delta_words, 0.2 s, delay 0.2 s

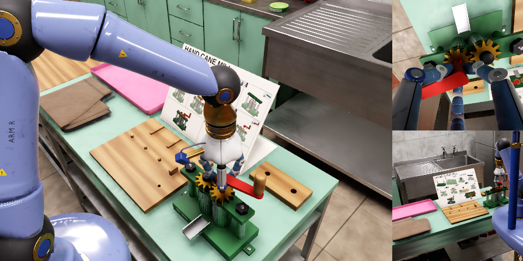R 32 543 468, 2 100 0, 6 0 100, 18, tips 0 -16 146, 15 9 146, -15 9 146. Base. Camera 720, -3 64 77, 100 5 0

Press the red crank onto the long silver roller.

R down 8 tipright 1 close 15t500523486i471483479m530482477 B500500500
